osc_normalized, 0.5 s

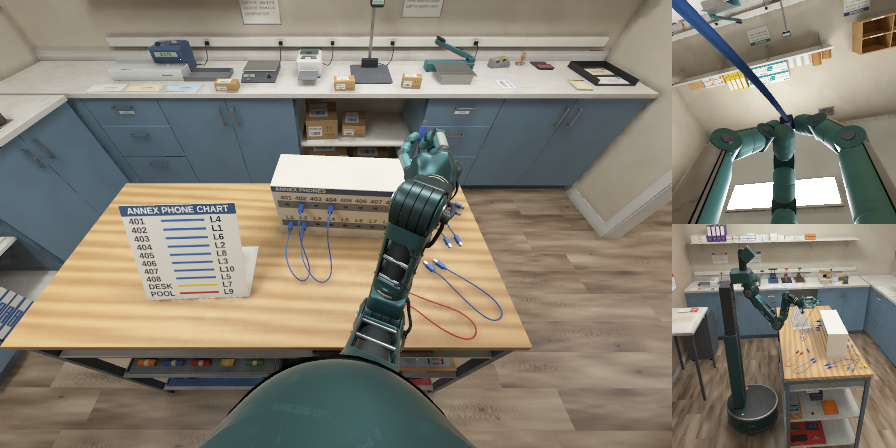R 591 -184 451, 99 -8 7, 1 73 69, 9, tips 0 -9 152, 16 9 154, 10 -6 134. Base. Head 0 50. Camera 107 0 749, 64 0 -77, 0 -100 0

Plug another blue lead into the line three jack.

[-0.201, 0.195, -0.466, 0.016, 0.193, 0.071, 1.00, 0.000, 0.000, 0.000, 0.000, 0.000, 0.000, 0.000, 0.000, 0.000, 0.000, 0.000, 0.000, 0.000, 0.000]
